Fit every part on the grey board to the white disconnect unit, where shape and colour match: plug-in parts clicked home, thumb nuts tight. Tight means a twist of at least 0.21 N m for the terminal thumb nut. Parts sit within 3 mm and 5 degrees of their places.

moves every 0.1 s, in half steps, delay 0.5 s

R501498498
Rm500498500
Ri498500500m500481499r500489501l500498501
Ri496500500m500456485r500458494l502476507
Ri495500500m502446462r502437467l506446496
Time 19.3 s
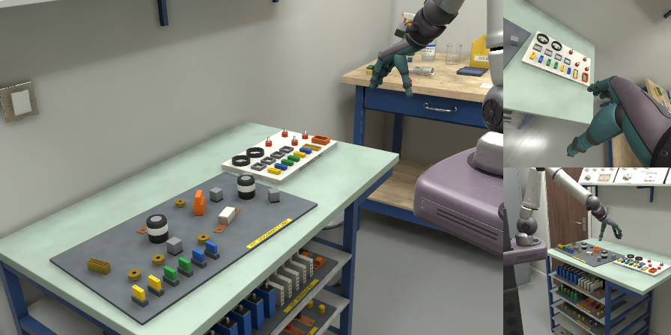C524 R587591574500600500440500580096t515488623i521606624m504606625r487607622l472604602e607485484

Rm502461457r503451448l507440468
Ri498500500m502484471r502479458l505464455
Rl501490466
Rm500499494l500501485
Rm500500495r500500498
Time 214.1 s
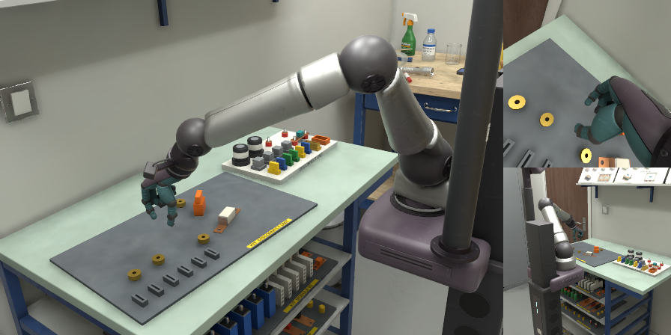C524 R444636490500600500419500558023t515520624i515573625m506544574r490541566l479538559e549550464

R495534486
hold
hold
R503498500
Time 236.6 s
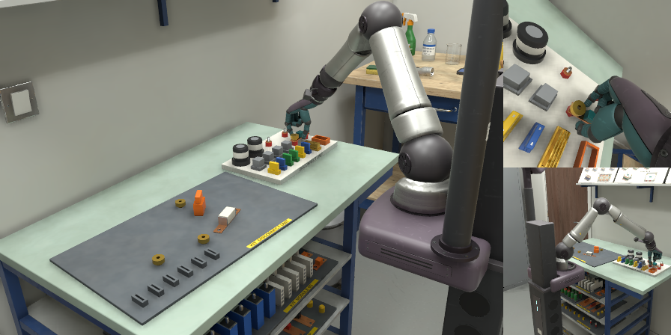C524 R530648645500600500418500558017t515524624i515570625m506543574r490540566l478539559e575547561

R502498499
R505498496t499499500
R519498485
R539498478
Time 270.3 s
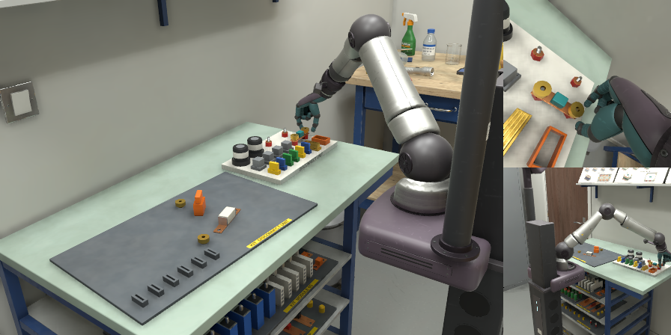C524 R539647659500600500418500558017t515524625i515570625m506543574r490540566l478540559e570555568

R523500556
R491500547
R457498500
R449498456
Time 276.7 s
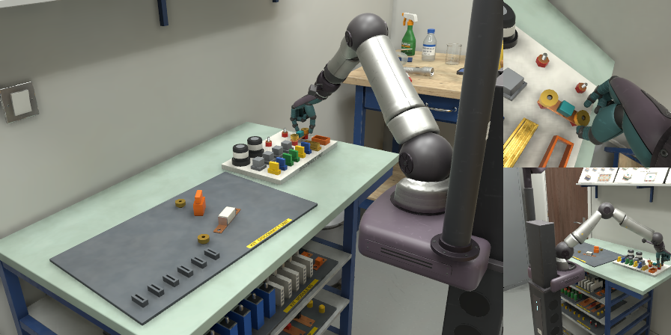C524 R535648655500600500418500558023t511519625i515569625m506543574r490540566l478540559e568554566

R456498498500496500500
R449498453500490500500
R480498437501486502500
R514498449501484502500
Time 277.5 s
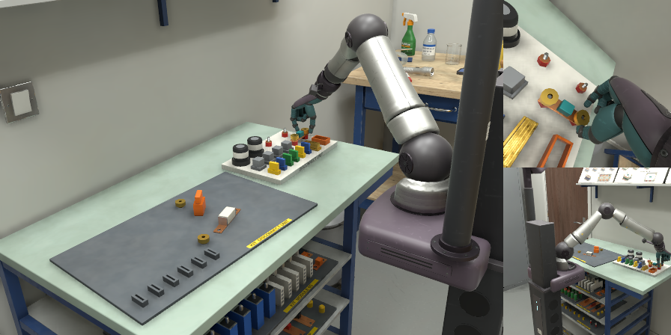C524 R536648655500600500416501555022t512519625i515569625m506543574r490540566l478540559e568554567

R476496478500456500500i500497500
R487496500500456500500i500496500e499538531
R499498516500470500500i500498500e500538533
Ri500499500
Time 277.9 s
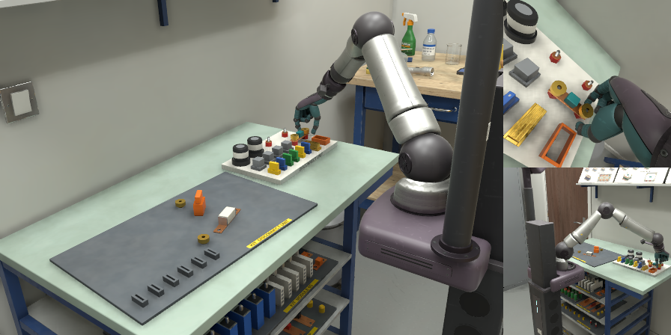C524 R540648655500600500411500546020t515524625i515574626m506543574r490540566l478540559e572553567

hold
hold
R500498497500500500500
Rt500505500i500494500
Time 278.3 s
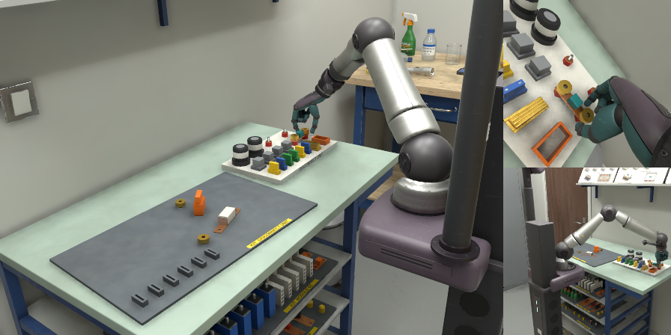C524 R538647654500600500403500522019t515523625i515571626m506543574r490540566l478540559e574557571

hold
Rt500505500i500493500
Rt500505500i500493500
Rt500501500i500496499
Rt501507498i501491497m500500499r500500499
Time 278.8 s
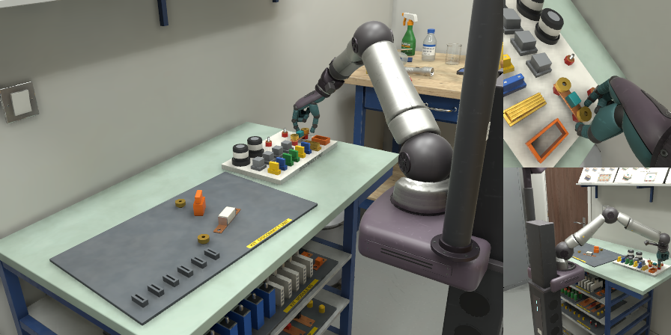C524 R538647655500600500402500519019t515523625i515571626m506543574r490540566l478540559e574560573

R502500499t501514496i502485495m501500497r500500497l500500497
Rt502518495i503482494l501500497
Rm500500497r500500497
Rt501518495i503481494m500500497r500500497l501501498
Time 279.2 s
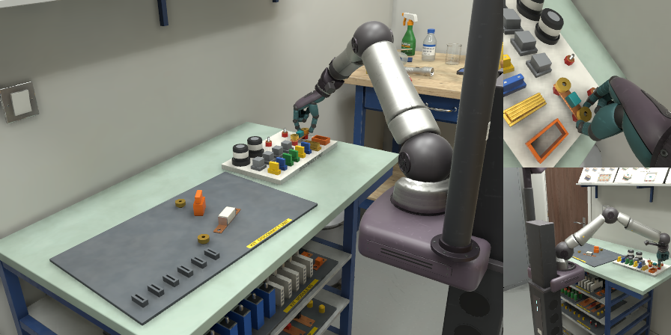C524 R538647655500600500402500519012t515528625i515565627m506543574r490540566l478540559e574560573

Rm500500497l500501498
Rm500500497r500500497l500500498
Rm500500497l500500498
Rm500500497r500501497l500501498
R502498499500508500500t502526490i504474489m500500497l500501498
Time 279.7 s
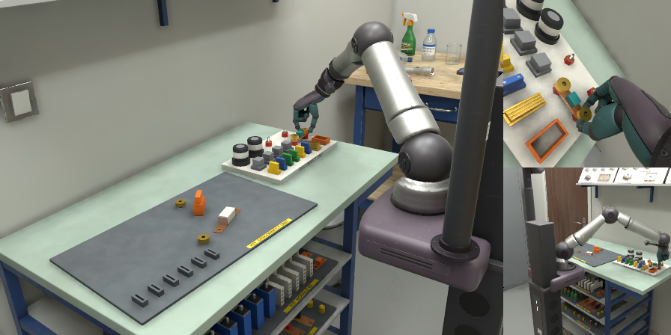C524 R538648655500600500402500519010t515529624i516564626m507543571r490540563l479540556e574560573

R502498499500520500500t503530488i505469487r500501498
R500498497500532500500t503530488i506469486m500501498r500501498l500501499
R500498497500540500500
R502498499500542500500m500501499r500501499
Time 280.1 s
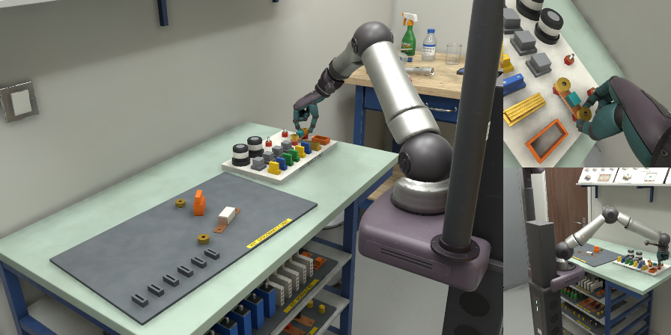C524 R538648655500600500402500519010t515529625i516564626m507544567r490540560l479540554e574560573

R502498499500542500500
R503498500502542499500t507531487r499501499
R503498500502542499500
R503498500502542499500
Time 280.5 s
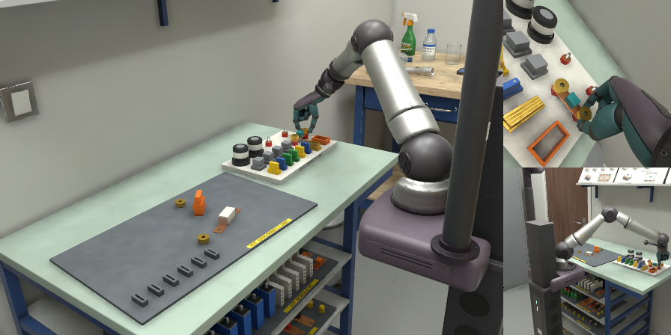C524 R538648655500600500404500529009t514529624i515564626m507544564r490541557l478542552e573558571

R503498500500542500500
R503498500500536500500
R503498500502528499500
R504496499502520499500t511531488i506470487
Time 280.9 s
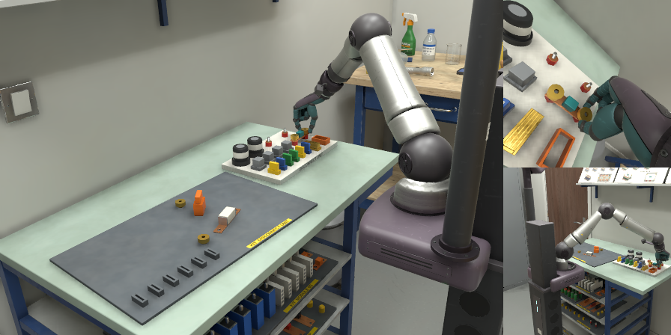C524 R538648655500600499415500552010t512529624i515563625m507545563r490542556l478542551e570554567

R506496501502516499500
R506498501500514500500t513531488
R506498501500514500500
R506498501500516500500
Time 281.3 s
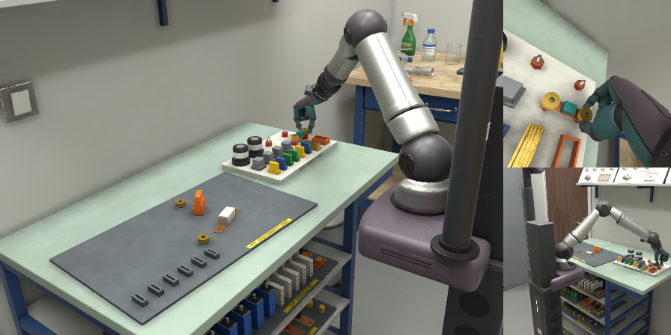C524 R537648655500600499430500571010t510529624i515563625m507545563r489543556l478542551e566551562

R506498501502516499500t514531487
R504496499502516499500
R504498499502514499500
R504498499500514500500
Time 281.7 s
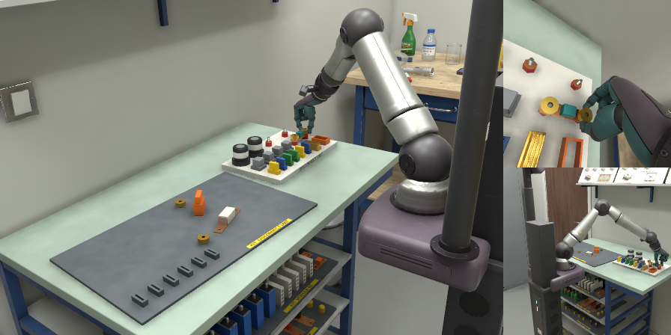C524 R537648655500600500438500578010t509529624i515563625m507545563r489543556l478542551e564550560

R502498499500500500500t515532487i505471487
hold
hold
hold
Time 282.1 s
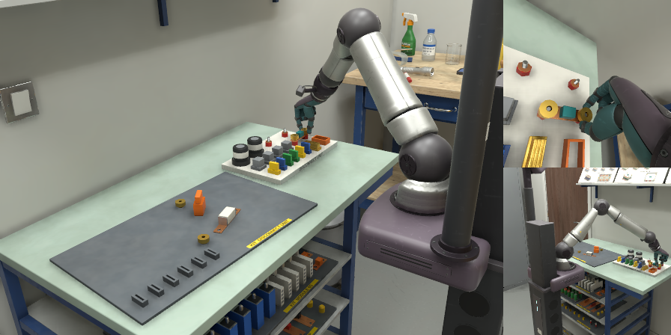C524 R537648655500600500445500583010t510529624i515563625m507545563r489543556l478542551e562550559

R500498497500500500500
Rt514532487
R500498497500510500500
R500498497500522500500
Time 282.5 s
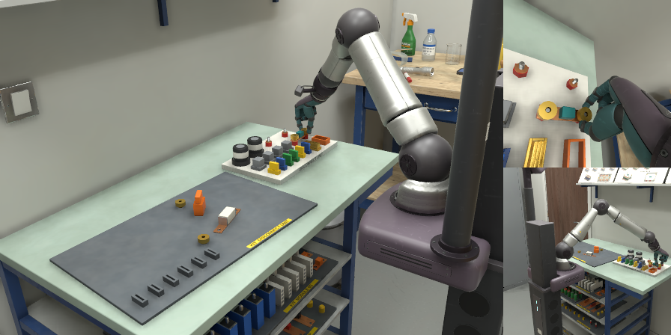C524 R538648655500600500447499585010t511529624i517563626m507545563r489543556l478542551e562550558

R500498497500530500500t515532487i503471487
R500498497500534500500
R500498497500534500500t517532486
R502498499500500500500
R502498499
